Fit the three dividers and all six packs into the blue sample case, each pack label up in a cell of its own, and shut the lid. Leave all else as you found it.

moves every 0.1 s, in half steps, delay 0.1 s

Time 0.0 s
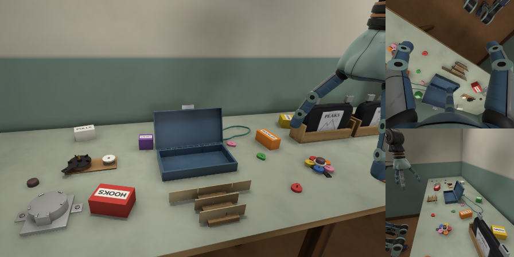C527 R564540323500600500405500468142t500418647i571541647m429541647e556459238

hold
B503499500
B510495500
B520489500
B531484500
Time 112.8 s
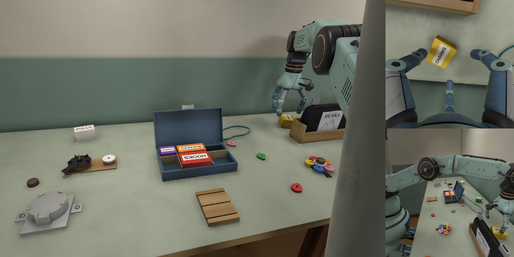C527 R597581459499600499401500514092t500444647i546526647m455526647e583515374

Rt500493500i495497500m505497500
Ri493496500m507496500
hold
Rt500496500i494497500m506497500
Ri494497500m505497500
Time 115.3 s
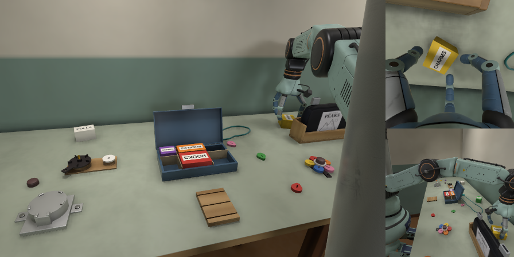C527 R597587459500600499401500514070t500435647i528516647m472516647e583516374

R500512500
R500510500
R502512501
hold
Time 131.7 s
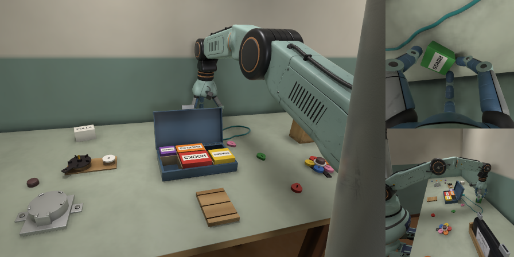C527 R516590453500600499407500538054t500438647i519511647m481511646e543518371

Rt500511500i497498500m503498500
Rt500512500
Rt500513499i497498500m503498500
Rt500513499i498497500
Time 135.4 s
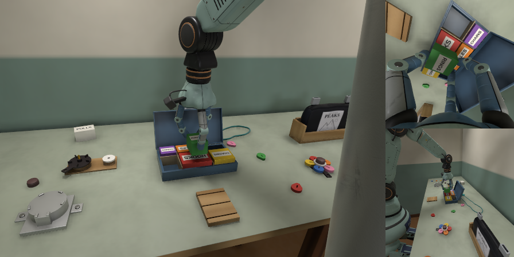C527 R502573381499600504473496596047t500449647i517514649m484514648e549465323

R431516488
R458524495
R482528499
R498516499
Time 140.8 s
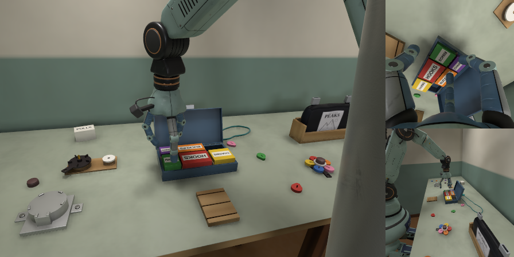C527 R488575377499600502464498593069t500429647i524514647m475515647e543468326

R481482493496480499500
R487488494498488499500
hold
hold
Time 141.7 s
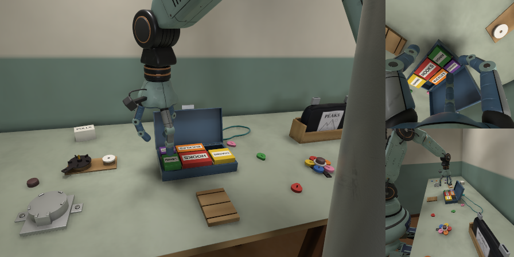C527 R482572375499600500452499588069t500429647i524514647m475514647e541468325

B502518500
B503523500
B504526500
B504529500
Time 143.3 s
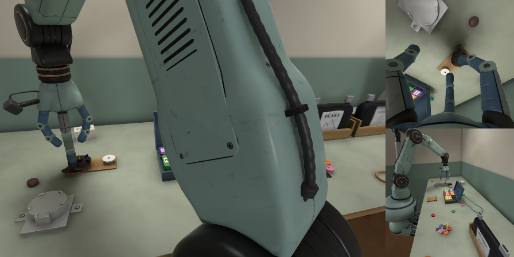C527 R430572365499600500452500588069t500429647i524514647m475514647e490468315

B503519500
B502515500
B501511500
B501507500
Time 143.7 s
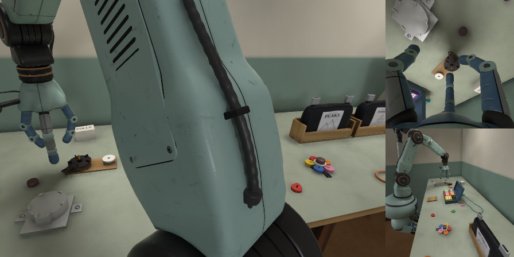C527 R423572363499600500453500588069t500429647i524514647m475515647e482468313

hold
hold
hold
hold
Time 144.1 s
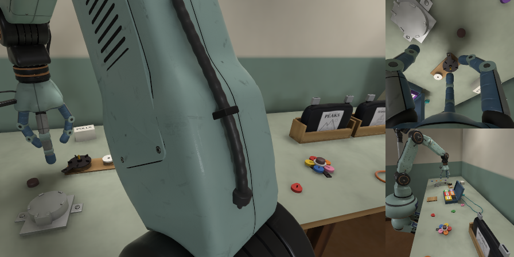C527 R422572363499600500453499588069t500429647i524514647m475514647e480468313

hold
hold
R498500506500494500500
R496500514500486500500
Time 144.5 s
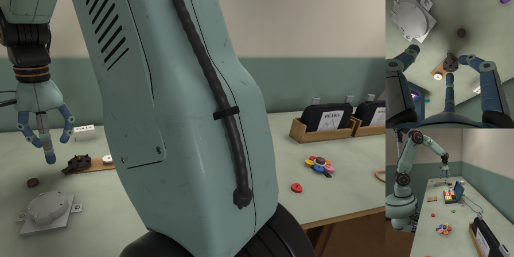C527 R422572363499600500452499588069t500429647i524514647m475514647e480468313

R495502526500478500500
R493502533500472500500
R490502537500468500500
R490500539500464500500
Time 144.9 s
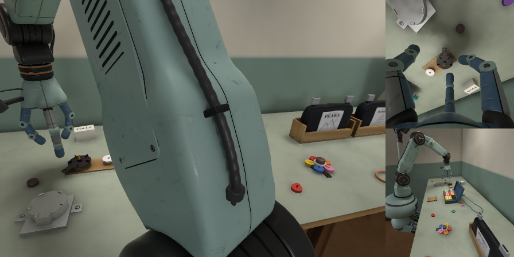C527 R420572369499600500437500578069t500429647i524514647m475514647e478470316

R490500537500464500500
R488502538502464501500
R488502538502466501500
R490502539500466500500
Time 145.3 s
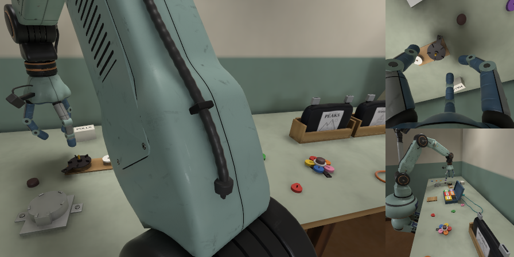C527 R418572377499600500419500558069t500429647i524514647m475514647e475474320

R492502539500464500500
R490502539502464501500
R490502539502466501500
R490500539500464500500
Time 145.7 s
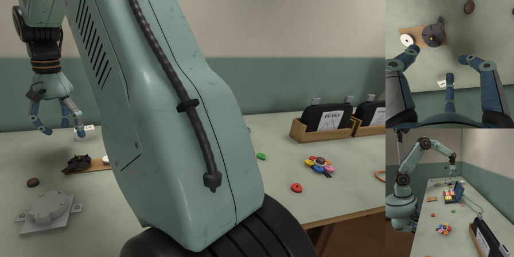C527 R416572386499600500406499534069t500429647i524514647m475514647e472479325

R492500539500464500500
R492502539500464500500
R490502537502466501500
R490502539502466501500
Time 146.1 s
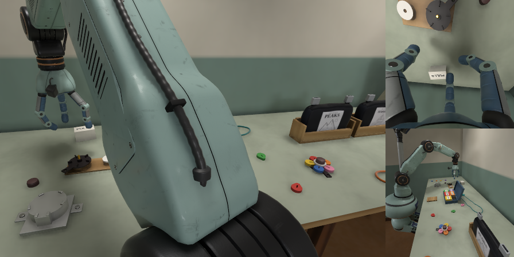C527 R414573394499600499400500507069t500429647i524514647m475514647e469485331

R490502539500464500500
R490502539500466500500
R490504539502466501500
R488508536502466501500
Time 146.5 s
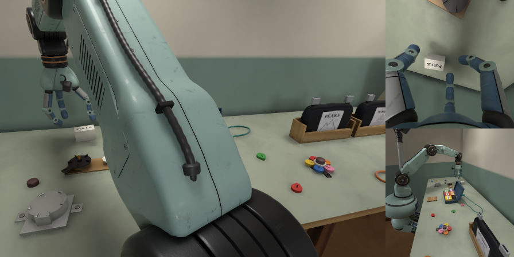C527 R412573403500600499402500481069t500429647i524514647m475514647e466493336

R489516534500464500500
R492524531500466500500
R493528527502476501500
R492526521502488501500
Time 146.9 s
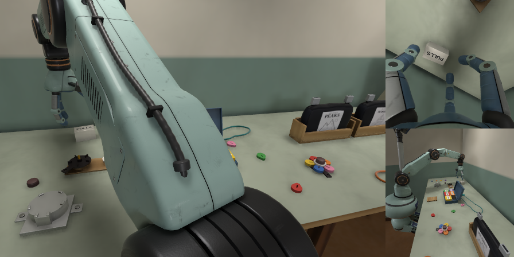C527 R409578410500600499410500456069t500429647i524514647m475514647e462504342

R494520515
R495514511
hold
hold
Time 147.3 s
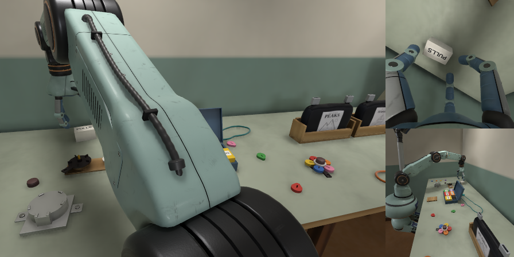C527 R408581413500600499411500454069t500429647i524514647m475514647e460509344

R500500500
hold
Rt500499501i496498500m504497500
hold
Ri496498500
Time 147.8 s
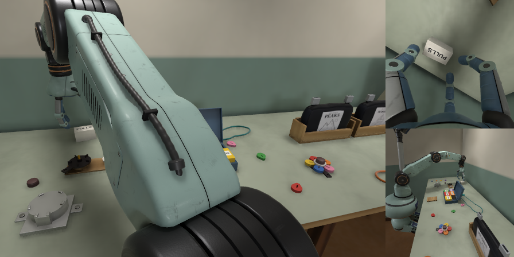C527 R408581413500600500411500454066t500428647i522513647m478513647e461509344

Rt500497500i496498500m504498500
Rt500496500i497498500
hold
Rt500496499
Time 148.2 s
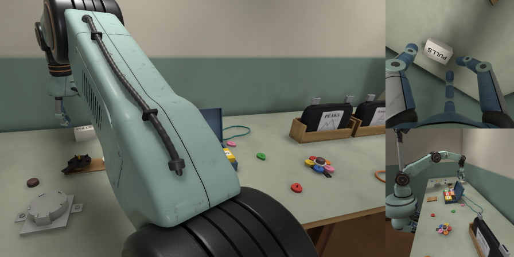C527 R408581413500600500411500454063t500424648i518511647m481511647e461509344

Rt500495499
Rt500495499
Rt500496499
Rt500497499
hold
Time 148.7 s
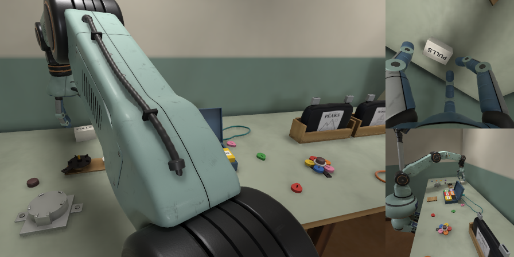C527 R408581413500600500411500454067t500418646i518511647m481511647e460509344

hold
R500502500
R500506500
R500510500
R499512502
R499512502
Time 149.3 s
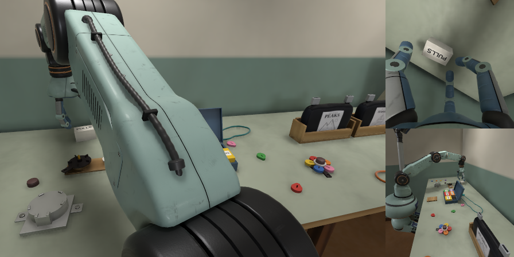C527 R408582413500600500411500454067t500417646i518511647m481511647e460509344

R500512500
R500512500
R498510499
R498510499
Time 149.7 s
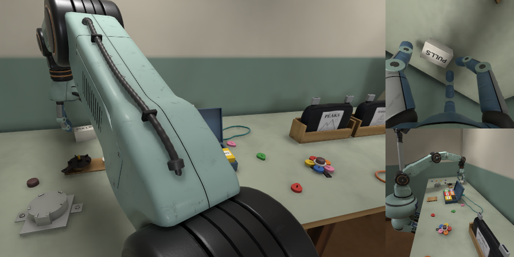C527 R408585413500600500411500454067t500417646i518511647m481511647e460510345

R500512500
R500512500
R500512500
R500512500
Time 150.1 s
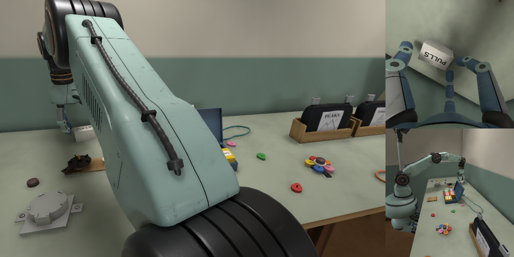C527 R408587413500600500411500454067t500417646i518511647m481511647e460511345

R500512500
R500510500
hold
hold
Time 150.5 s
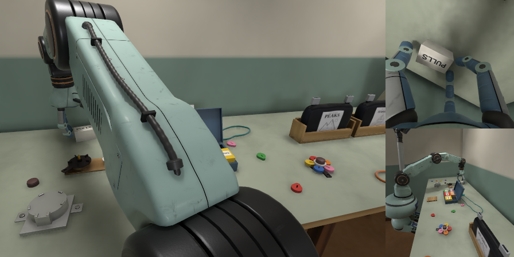C527 R408590413500600500411500454067t500417646i518511647m481511647e460511345

hold
Rt500506501i497498500m503498500
R500500500t500507502
Rt500507502
Rt500507501i497498500m503498500
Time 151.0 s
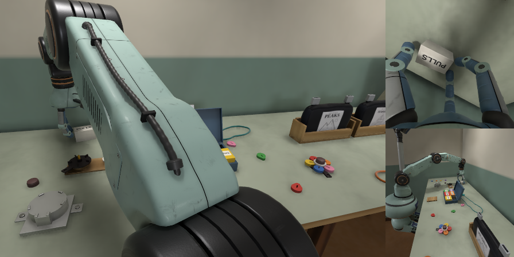C527 R408590413500600500411500454062t500422647i516509647m483510647e460511345

Ri497498500m503498500
Rt500505500i497498500m503498500
Rt500505500i497498500m503498500
Rt500506500i497498500m504498500
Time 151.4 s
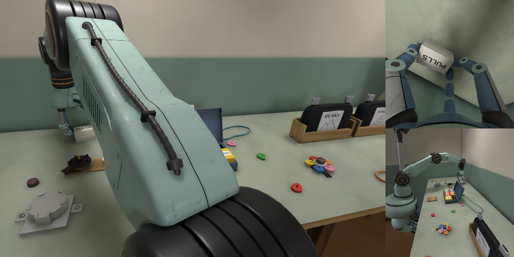C527 R408590413500600500411500454051t500429648i513507647m487508647e460511345

Rt500507500i497498500m504498499
Rt500509500i497498500m504498499
Rt500511501m504497499
Rt500513501i497496499m504496499
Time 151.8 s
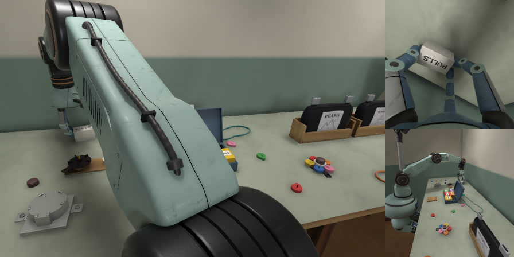C527 R408590413500600500411500454047t500433647i512508648m489508648e460511345

Rt500514501
Rt500514501
Rt500514501m503495498
hold
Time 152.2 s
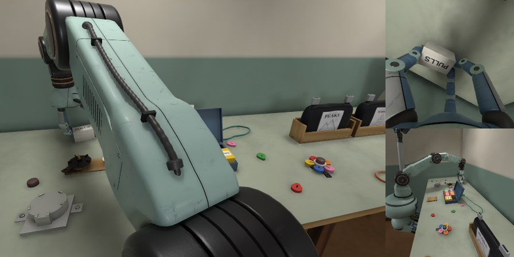C527 R408590413500600500411500454045t500437647i512509649m490509649e460511345

Rt500514500m502494498
hold
hold
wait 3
R501486498
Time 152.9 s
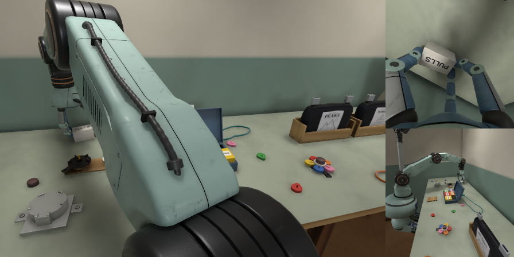C527 R408590413500600500411500454045t500438647i511510649m489510649e460511345

R503468497
R506446493
R512434487
R529440470500502500500
